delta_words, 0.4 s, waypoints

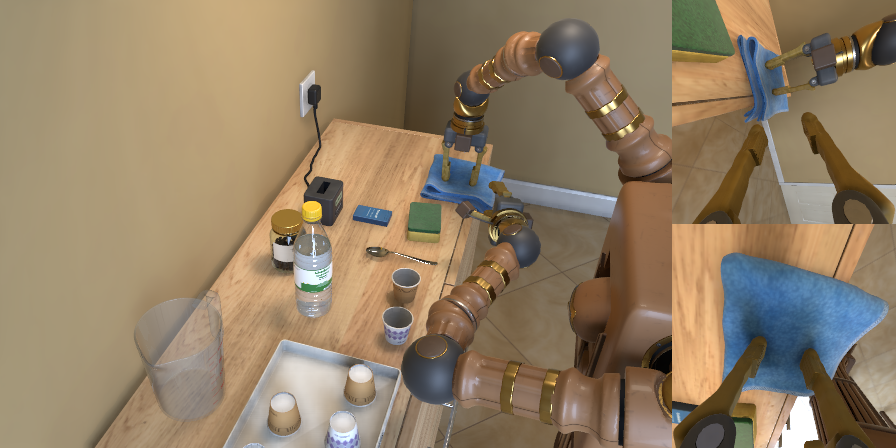R 277 757 1192, 0 100 0, 95 0 -32, 44. L 316 715 1032, 4 24 97, 7 -97 23, 44. Camera 789, 0 60 80, 100 0 0

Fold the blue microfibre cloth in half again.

R down 1 L right 5 down 10 away 13 tipaway 2 ccw 1
